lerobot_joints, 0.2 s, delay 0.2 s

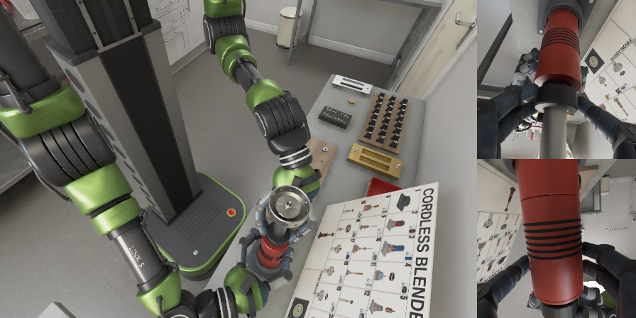R joints 14 7 51 -83 68 -38, 475 -82 899, -7 99 -14, -100 -7 -1, 53, tips 0 -36 146, 12 34 146, -12 34 146. L joints -31 -7 102 -12 -42 -112, 474 -72 955, 17 -62 -77, 96 28 -1, 40, tips 0 29 145, 12 -28 146, -12 -28 146. Torso joints 772. Base. Camera 521 -265 1434, -38 47 -79, 78 63 0
{"right_j1.pos": 14.3, "right_j2.pos": 6.8, "right_j3.pos": 50.7, "right_j4.pos": -83.1, "right_j5.pos": 68.4, "right_j6.pos": -38.2, "right_grip.pos": 42, "right_thumb_x.pos": 0.0, "right_thumb_y.pos": -36.1, "right_thumb_z.pos": 145.8, "right_index_x.pos": 11.5, "right_index_y.pos": 34.3, "right_index_z.pos": 146.2, "right_middle_x.pos": -11.5, "right_middle_y.pos": 34.3, "right_middle_z.pos": 146.1, "left_j1.pos": -31.5, "left_j2.pos": -7.1, "left_j3.pos": 101.7, "left_j4.pos": -12.4, "left_j5.pos": -42.3, "left_j6.pos": -111.8, "left_grip.pos": 32, "left_thumb_x.pos": 0.0, "left_thumb_y.pos": 29.4, "left_thumb_z.pos": 144.7, "left_index_x.pos": 11.5, "left_index_y.pos": -28.2, "left_index_z.pos": 146.1, "left_middle_x.pos": -11.5, "left_middle_y.pos": -28.1, "left_middle_z.pos": 146.3, "t1.pos": 772.2, "forward.pos": 0.0, "left.pos": 0.0, "turn_left.pos": 0.0}

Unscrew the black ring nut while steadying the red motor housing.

{"right_j1.pos": 12.5, "right_j2.pos": -4.5, "right_j3.pos": 64.0, "right_j4.pos": -72.8, "right_j5.pos": 52.7, "right_j6.pos": -39.6, "right_grip.pos": 30, "right_thumb_x.pos": 0.0, "right_thumb_y.pos": -19.5, "right_thumb_z.pos": 142.8, "right_index_x.pos": 11.5, "right_index_y.pos": 19.9, "right_index_z.pos": 143.8, "right_middle_x.pos": -11.5, "right_middle_y.pos": 19.9, "right_middle_z.pos": 143.6, "left_j1.pos": -46.2, "left_j2.pos": -5.6, "left_j3.pos": 100.1, "left_j4.pos": -47.5, "left_j5.pos": -66.0, "left_j6.pos": -62.5, "left_grip.pos": 20, "left_thumb_x.pos": 0.0, "left_thumb_y.pos": 13.4, "left_thumb_z.pos": 140.3, "left_index_x.pos": 11.5, "left_index_y.pos": -15.6, "left_index_z.pos": 143.3, "left_middle_x.pos": -11.5, "left_middle_y.pos": -15.6, "left_middle_z.pos": 143.3, "t1.pos": 772.1, "forward.pos": -0.1, "left.pos": 0.0, "turn_left.pos": 0.0}
